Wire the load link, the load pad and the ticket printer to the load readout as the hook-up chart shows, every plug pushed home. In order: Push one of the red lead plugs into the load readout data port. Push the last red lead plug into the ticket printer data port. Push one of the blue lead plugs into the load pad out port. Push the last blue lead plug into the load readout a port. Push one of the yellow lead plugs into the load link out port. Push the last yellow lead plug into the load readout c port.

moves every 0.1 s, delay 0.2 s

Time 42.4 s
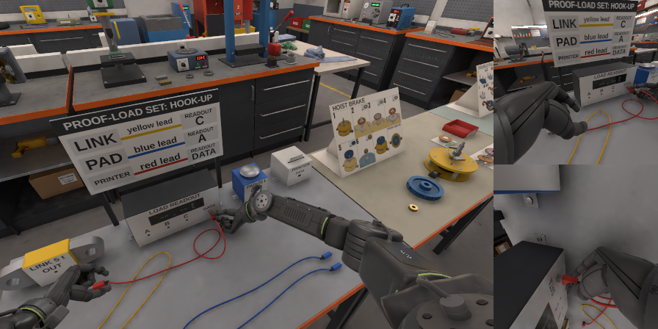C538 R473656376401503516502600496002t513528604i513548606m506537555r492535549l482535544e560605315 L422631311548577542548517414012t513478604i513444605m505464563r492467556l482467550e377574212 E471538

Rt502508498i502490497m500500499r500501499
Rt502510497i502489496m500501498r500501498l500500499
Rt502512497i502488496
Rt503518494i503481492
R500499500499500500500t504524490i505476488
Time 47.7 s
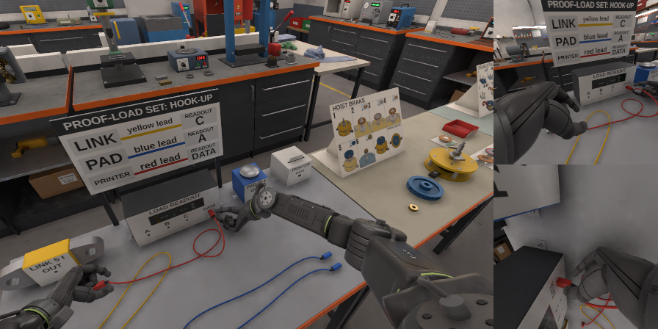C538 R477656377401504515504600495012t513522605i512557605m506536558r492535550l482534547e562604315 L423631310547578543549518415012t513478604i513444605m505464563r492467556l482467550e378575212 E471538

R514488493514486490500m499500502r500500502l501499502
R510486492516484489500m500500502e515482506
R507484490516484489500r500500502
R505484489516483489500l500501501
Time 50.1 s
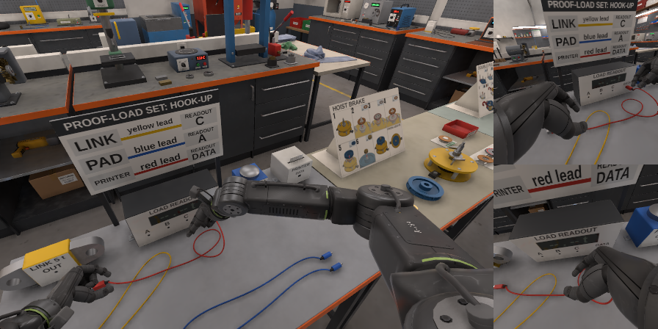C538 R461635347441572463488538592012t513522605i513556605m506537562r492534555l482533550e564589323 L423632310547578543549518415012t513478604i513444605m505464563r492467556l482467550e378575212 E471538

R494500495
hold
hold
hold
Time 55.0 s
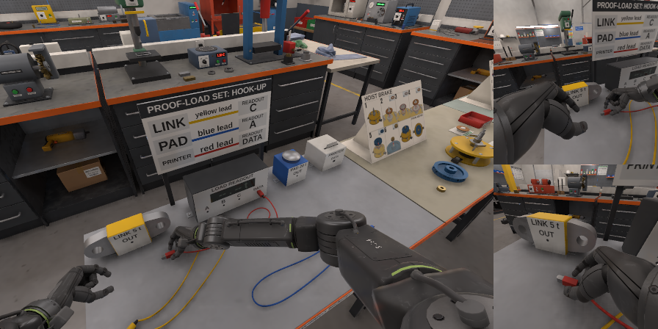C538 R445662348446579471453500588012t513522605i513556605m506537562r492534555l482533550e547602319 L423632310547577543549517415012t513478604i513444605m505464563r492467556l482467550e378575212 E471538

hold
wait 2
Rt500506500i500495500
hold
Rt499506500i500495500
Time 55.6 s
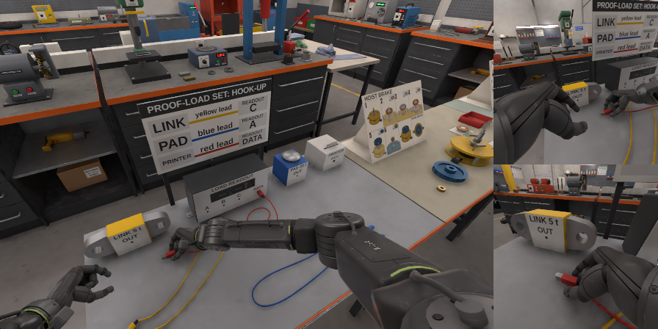C538 R445663348446579471453500588012t513522605i513556605m506537562r492534555l482533550e547603318 L423632310547577543549517415012t513478604i513444605m505464563r492467556l482467550e378575212 E471538

R501499500t500506500i501495500
Rt500506500i501495500
Rt499502499i500498499
Rt500506498i501494498
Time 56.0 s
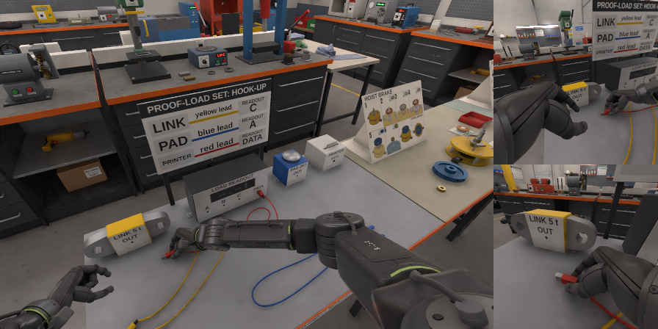C538 R445663348446579471453500588003t513528605i513551606m506537562r492534555l482533550e547603318 L423632310547577543549517415012t513478604i513444605m505464563r492467556l482467550e378575212 E471538

Rt500511496i501490496m500500497r500500498l500500498
Rt501513495i502488496
Rt501511496i502490496r500500498
Rt500507498i501493498m500500497r500500498l501500498
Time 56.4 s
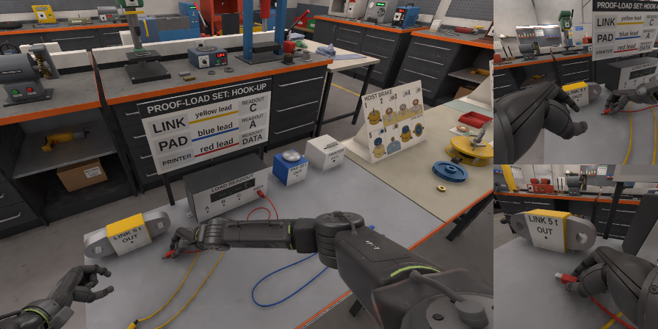C538 R445663348446579471453500588001t513529605i513550605m506537561r492534555l482533550e547603318 L423632310547577543549517415012t513478604i513444605m505464563r492467556l482467550e378575212 E471538

Rt500505499i501494499r499500498
Rm500500497r499500498l500500498
Rt501506498i501494498r500500498
Rr500501498l500501499
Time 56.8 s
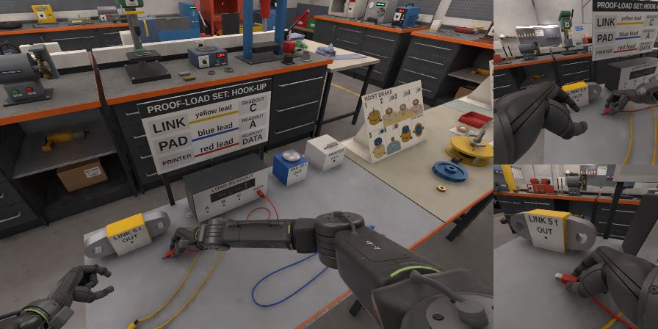C538 R445663348446579471453500588001t513529605i513550606m506537558r492534552l483533547e547603318 L423632310547577543549517415012t513478604i513444605m505464563r492467556l482467550e378575212 E471538

R501500499
R502497498500501500500
R503493496499501500500e503496503
R504489494496504499500
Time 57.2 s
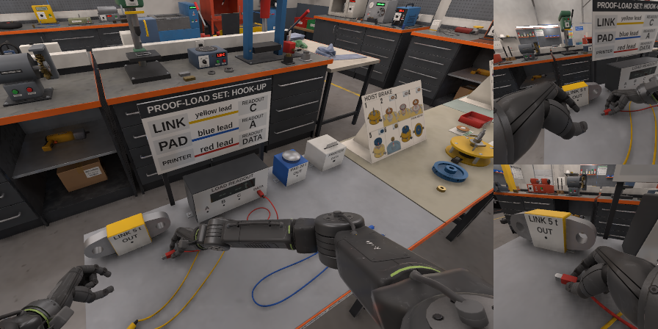C538 R445663348446579471453500588001t513529605i513550605m506537556r492535550l482534546e547603318 L423632310547577543549517415012t513478604i513444605m505464563r492467556l482467550e378575212 E471538

R505487493492507499500
R506485492488510499500
R507484490485513500500t501507498
R509483489483515500500
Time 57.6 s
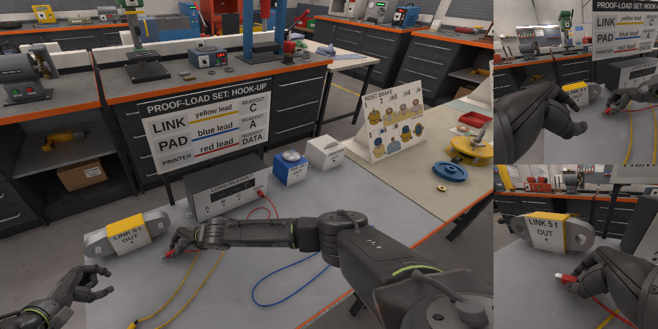C538 R445661347445578471455502589001t513529604i513550605m506537556r492535550l482534545e548602319 L423632310547577543549517415012t513478604i513444605m505464563r492467556l482467550e378575212 E471538

R510484488482516500500
R511485488481517500500t501508498i501492498l500500499
R511486488481517501500t501509497i501491497m500500499r500500499
R512487489480517501500t501510497i501490497m500501498r500501498l500501498
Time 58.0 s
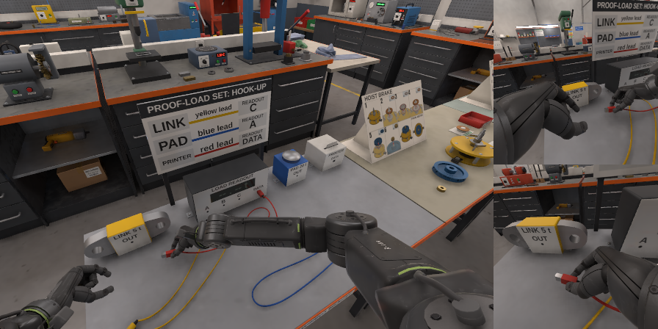C538 R447656344441574467468517593001t513529604i513550605m506537556r492535550l482534545e552602318 L423632310547577543549517415012t513478604i513444605m505464563r492467556l482467550e378575212 E471538

R513488490481516502500t502511497i502489496
R513489491480516502500t502512496i502488495m500501498
R513490492481516503500t502511497i502489496r500500499l500500499
R513491492481516504500t501507498i501494498e512499497
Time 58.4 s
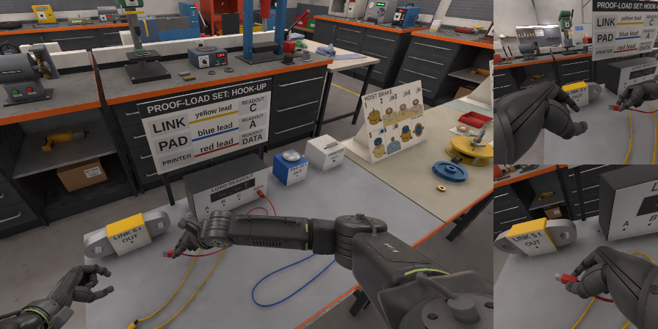C538 R451651340434566463486537592001t513530604i513550606m506538555r492536548l482535544e556603317 L423632310547577543549517415012t513478604i513444605m505464563r492467556l482467550e378575212 E471538

R513492493481516504500t501506499i501495499m500499501r500500501l500500501
R513492495481516505500t501506498m500499502l501499502
R513493495481516505500r500499502
R513494496481516506500i501493498m500500502
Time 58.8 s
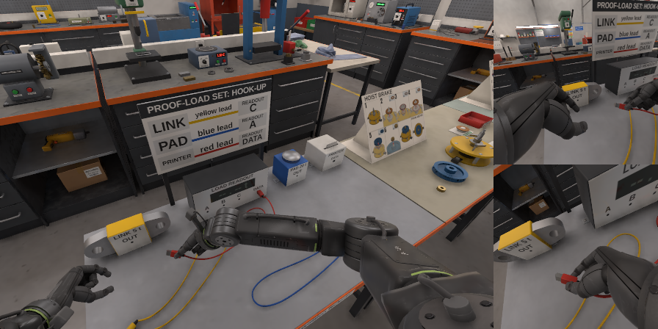C538 R455648338424554464502558581002t513530605i513550605m506538553r492536547l482535543e560603315 L423632310547577543549517415012t513478604i513444605m505464563r492467556l482467550e378575212 E471538

R513495497481516506500
R513495499481517507500
R513495500482517507500
R513495501482516507500t500506498
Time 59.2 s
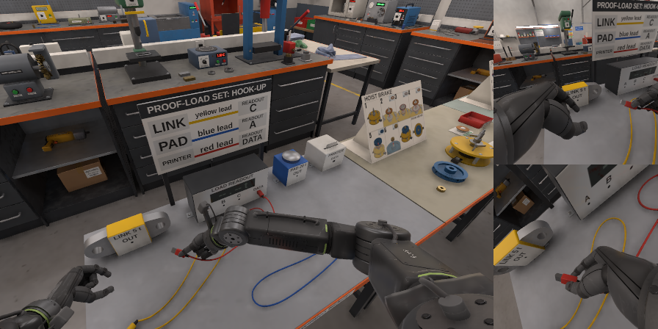C538 R458646337415542468512574566001t513530604i513550606m506537556r492535549l482534545e565604313 L423632310547577543549517415012t513478604i513444605m505464563r492467556l482467550e378575212 E471538

R513495502482516508500
R512496503483516509500
R512497504483517509500
R511497505483517509500
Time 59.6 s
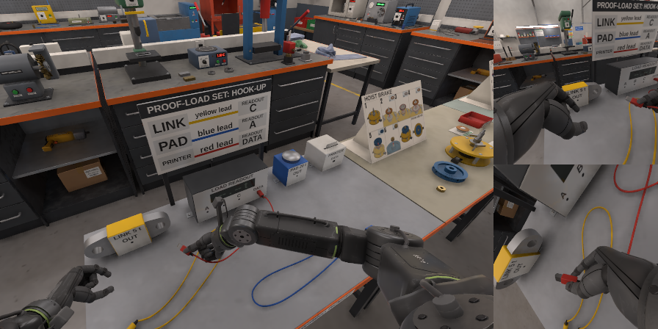C538 R462644337407529477516587547001t513530604i513550606m506537556r492535549l482534545e569605311 L423632310547577543549517415012t513478604i513444605m505464563r492467556l482467550e378575212 E471538

R510497507483517510500
R508497508484517511500
R507498509484517511500e507503493
R506498509485516510500
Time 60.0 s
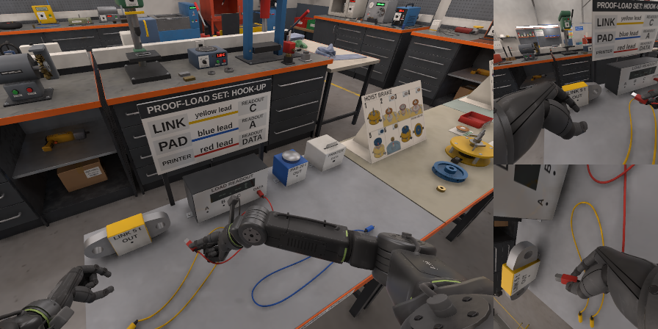C538 R465642340402516491513596526001t513530604i513550606m506537556r492535549l482534545e573606308 L423632310547577543549517415012t513478604i513444605m505464563r492467556l482467550e378575212 E471538

R504499509487514510500
R502499509490512508500
R500499509493509506500
R499499508
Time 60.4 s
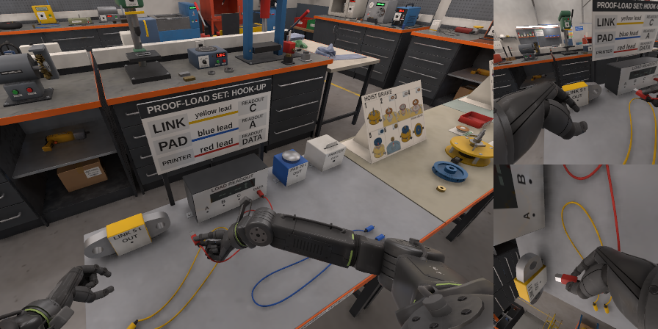C538 R467641343400505507505600507001t513530604i513550606m506537556r492535549l482534545e576607305 L423632310547577543549517415012t513478604i513444605m505464563r492467556l482467550e378575212 E471538

R499499505498503502500
hold
hold
hold
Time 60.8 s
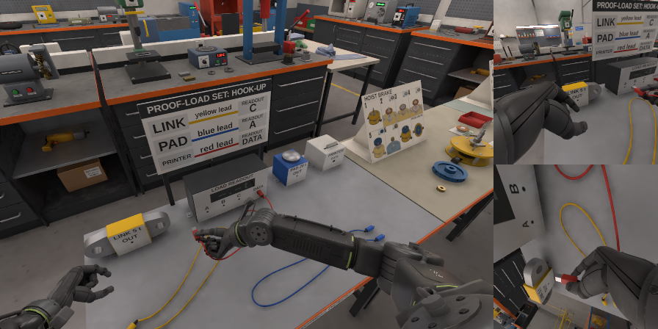C538 R467641346401500515500600501001t513530604i513550606m506537556r492535549l482534545e575608304 L423632310547577543549517415012t513478604i513444605m505464563r492467556l482467550e378575212 E471538

hold
B500497500
B500491500
B500484500
B500477500
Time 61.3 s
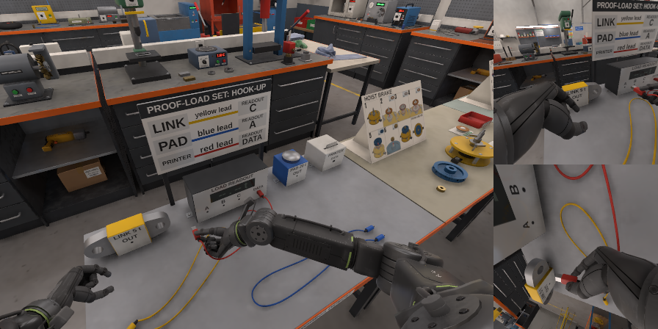C538 R467641347401500515500600501001t513530604i513550606m506537556r492535549l482534545e575609305 L423632310547577543549517415012t513478604i513444605m505464563r492467556l482467550e378575213 E471538

B500471500
B500465500
B500459500
B500454500
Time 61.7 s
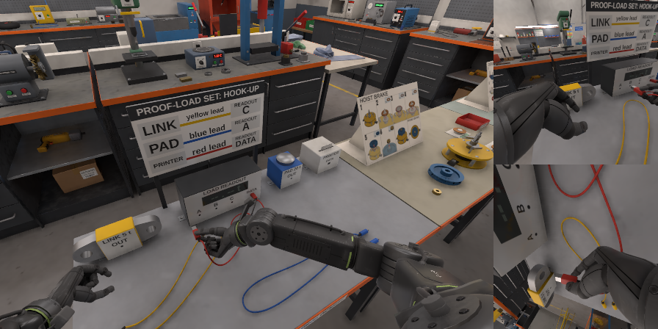C538 R467641347401500516500600501001t513530604i513550606m506537556r492535549l482534545e576609305 L424632311547577543549517415012t513478604i513444605m505464563r492467556l482467550e378575213 E471538

B500449500
B500444500
B500440500
B500436500
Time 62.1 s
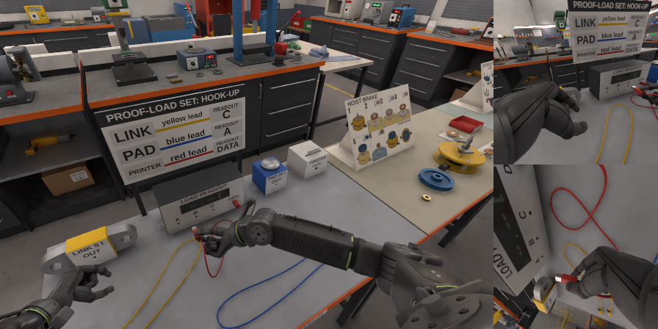C538 R467641347401500516500600501001t513530604i513550606m506537556r492535549l482534545e575609305 L423632311547577543549517415012t513478604i513444605m505464563r492467556l482467550e378575213 E471538

B500433500
B501431501
B501429501
B500428500
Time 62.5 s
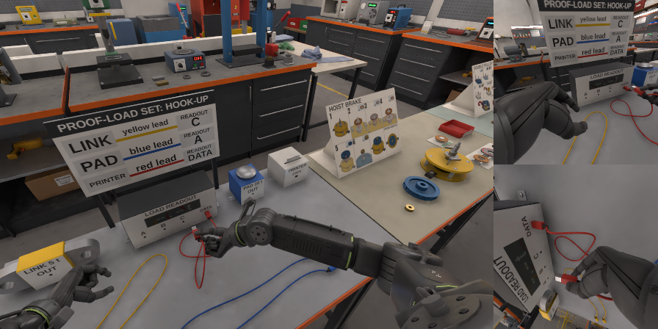C538 R467641347401500515500600501001t513530604i513550606m506537556r492535549l482534545e575609305 L423632311547577543549517415012t513478604i513444605m505464563r492467556l482467550e378575213 E471538

B499428500
B500428500
B500428500
B500429500
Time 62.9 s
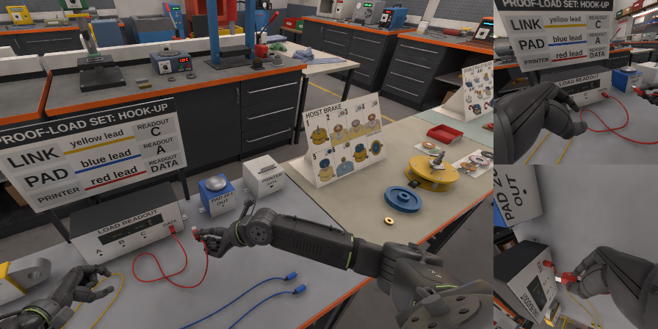C539 R467641347401500515500600500001t513530604i513550606m506537556r492535549l482534545e575609304 L423632310547577543549517415012t513478604i513444605m505464563r492467556l482467550e378575212 E471538

B500432500
B500434500
B500437500
B501441501
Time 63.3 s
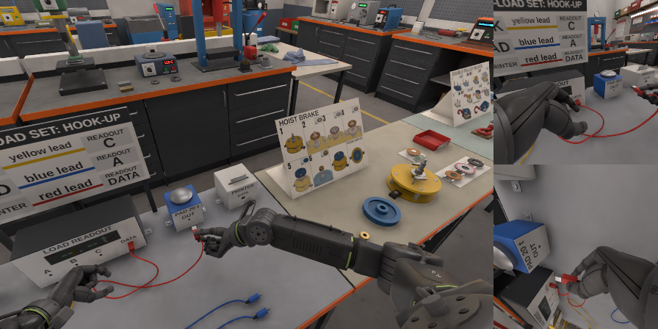C539 R466641347401500515500600500001t513530604i513550606m506537556r492535549l482534545e574609304 L423632310547578543549517415012t513478604i513444605m505464563r492467556l482467550e377575212 E471538

B501446501
B500450500
B500455500
B500461500
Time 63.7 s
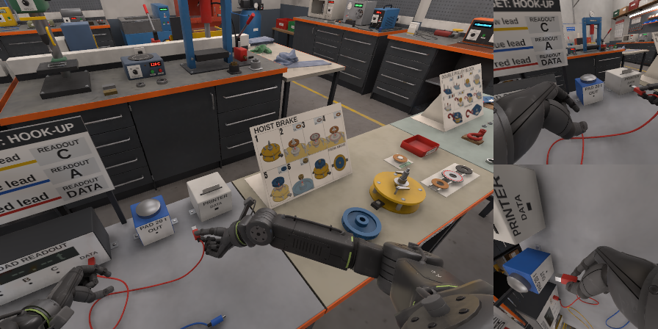C539 R466641347401500515500600500001t513530604i513550606m506537556r492535549l482534545e574609304 L423632310547578543549518415012t513478604i513444605m505464563r492467556l482467550e377575212 E471538

B500467500
B500473500
B500480500
B500487500
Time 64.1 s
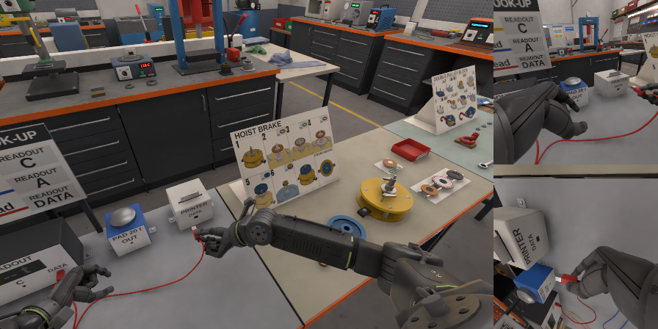C539 R466641346401500515500600500001t513530604i513550606m506537556r492535549l482534545e574609304 L423632310547578543549517415012t513478604i513444605m505464563r492467556l482467550e377575212 E471538

B500493500
hold
hold
hold
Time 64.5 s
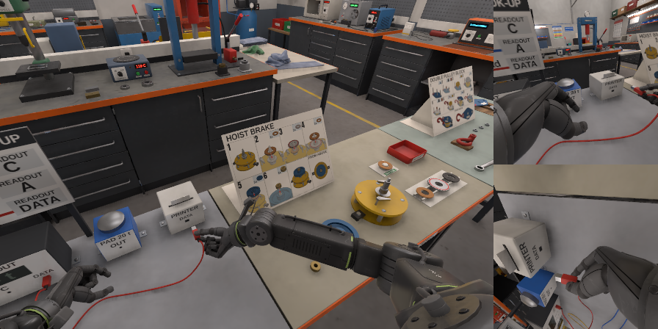C539 R466641346401500515500600500001t513530604i513550606m506537556r492535549l482534545e574609304 L423632310547578543549517415012t513478604i513444605m505464563r492467556l482467550e377575212 E471538

hold
hold
R499506504
R495513509
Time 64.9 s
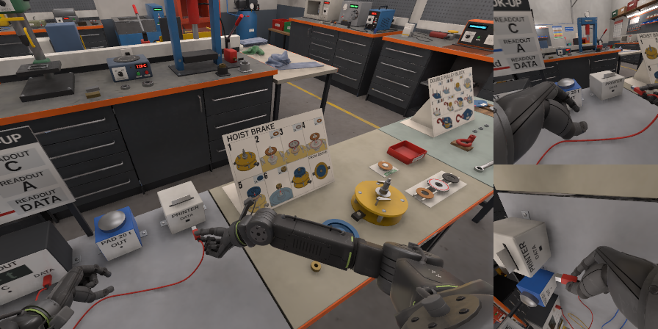C538 R467641347401500515500600501001t513530604i513550606m506537556r492535549l482534545e575609304 L423632310547577543549517415012t513478604i513444605m505464563r492467556l482467550e378575213 E471538

R490523518
R487530525
R484530529t500507498i501492497
R484527529t500508498i501491497m500500499
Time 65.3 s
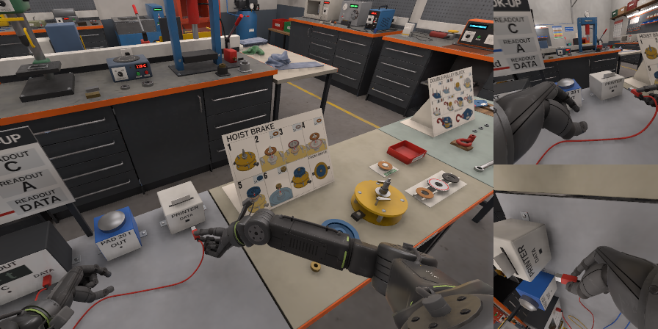C538 R465645349401500515500600500001t513530604i513550606m506537556r492535549l482534545e572610305 L423632310547577543549518415012t513478604i513444605m505464563r492467556l482467550e378575213 E471538

R487520524t500510497i501490497m500500498r500501499l500501499
R490514517t501511497i502490497
R494508510t501512496i502488496m500500498r500501498
Ri502487495l500500499
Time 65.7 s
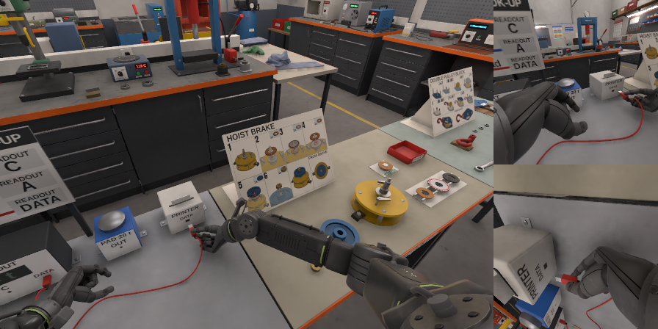C539 R460654358401499515499600500001t512530604i513550606m506537555r492535549l482534545e561613307 L423632310547577543549517415012t513478604i513444605m505464563r492467556l482467550e378575212 E471538

Rt501510497i501489496
Rt501507498i501493498
Rt501506498i501494498m500500501r500500501l500500501
R501499499m500500502
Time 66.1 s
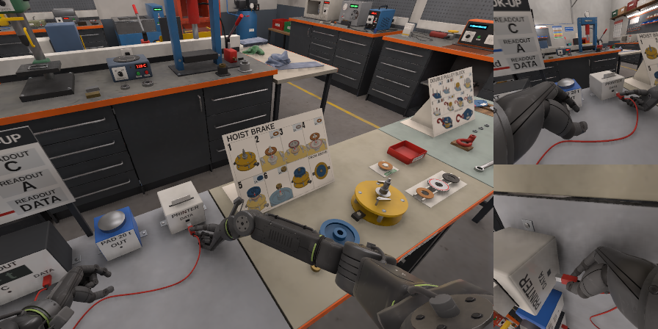C538 R458656361401500515500600501001t512530604i513550605m506537553r492536548l482535543e557613307 L423632310547577543549517415012t513478604i513444605m505464563r492467556l482467550e378575212 E471538

Rr500499502
Rl501499501
hold
hold
R500499503497501498500i501493498
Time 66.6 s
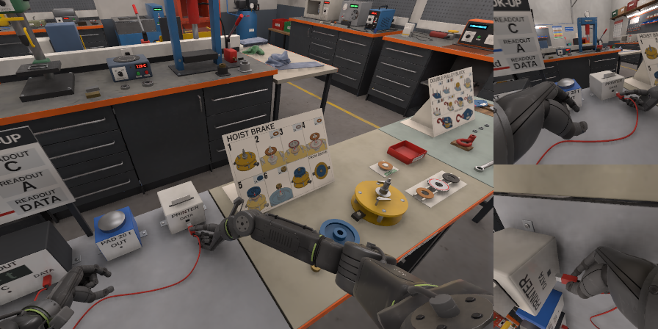C538 R458656361401500515500600501001t513530604i513551606m506537555r492535550l482534545e557613307 L423632310547577543549517415012t513478604i513444605m505464563r492467556l482467550e378575212 E471538

R499499506494502497500
R497498508
R496499508
R496499507
R497499506
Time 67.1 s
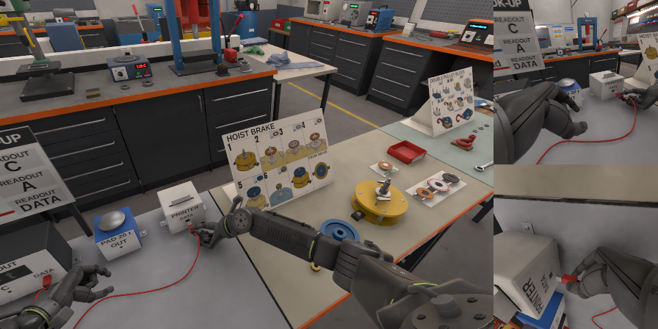C538 R458656363401503517502600496001t513530604i513551606m506537555r492535550l482534545e556612309 L423632310547577543549517415012t513478604i513444605m505464563r492467556l482467550e378575212 E471538

R498499505
R498499503
R498499502
R499499501
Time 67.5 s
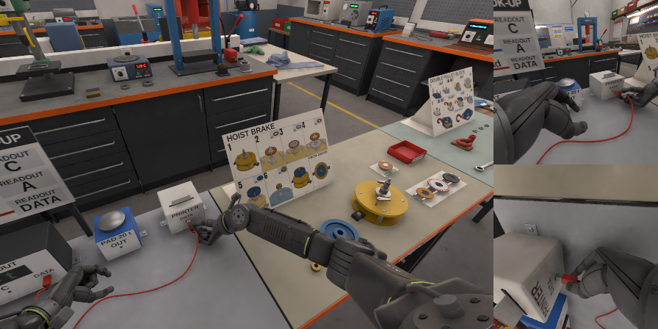C538 R457656365402503517503600495001t513530604i513551606m506537555r492535550l482534545e553612310 L423632310547577543549517415012t513478604i513444605m505464563r492467556l482467550e378575212 E471538

hold
Rt501508498i501491498r499501499l500501499
Rt502510497i502490497m500500499
Rt502511497i502488496r500501498
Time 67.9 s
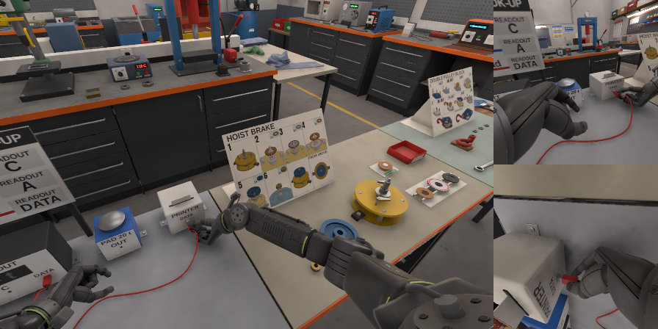C538 R456656366402503517503600495001t512530604i513551606m506537555r492535550l482534545e552612310 L423632310547577543549518415012t513478604i513444605m505464563r492467556l482467550e378575212 E471538

R500498500499500500500t503517494i503482493l500500499
Rt504524489i505475488
R500498501499500499500t504524489m500500499
R500498501499500499500t504525489i505475488
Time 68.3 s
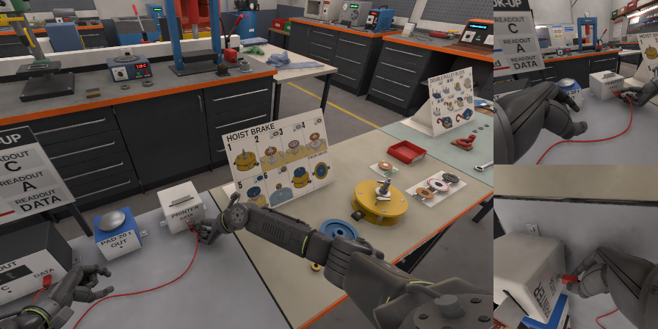C538 R456656366402503517503600495001t512531604i513550606m506537554r492536548l482535544e552612310 L423632310547577543549517415012t513478604i513444605m505464563r492467556l482467550e378575213 E471538

R500497501498500499500t504524489
R500498502498500499500
hold
hold
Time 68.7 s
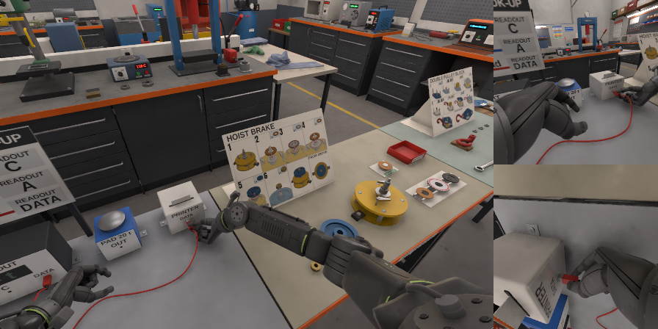C538 R456656366402505517504600493000t512532604i513550606m506537553r492536548l482535543e552611311 L423632310547577543549518415012t513478604i513444605m505464563r492467556l482467550e378575213 E471538

hold
hold
R500499500
hold
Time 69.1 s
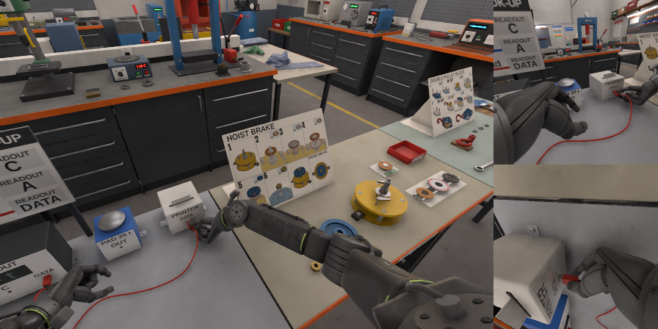C538 R456656366402506517504600492000t512532604i513550606m506537553r492536548l482535543e551611311 L423632310547577543549517415012t513478604i513444605m505464563r492467556l482467550e378575212 E471538

hold
R500498500
R499498500
hold
R499499501499500500500
R498499502
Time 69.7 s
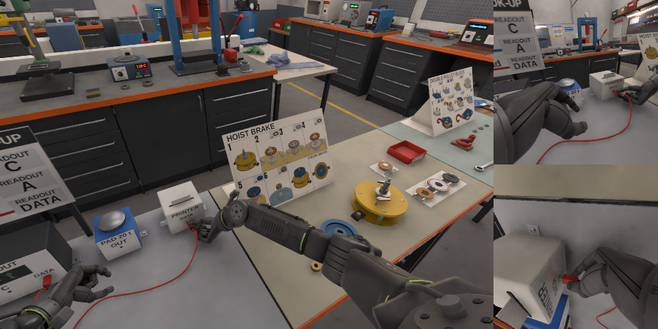C538 R456655366402506517504600492000t512532604i513550606m506537553r492536548l482535543e551611311 L423632310547577543549517415012t513478604i513444605m505464563r492467556l482467550e378575212 E471538

R498498503499500499500
R497498504499500499500
R497498505499500499500t506524489m499500499l500501499
R496498506498501499500
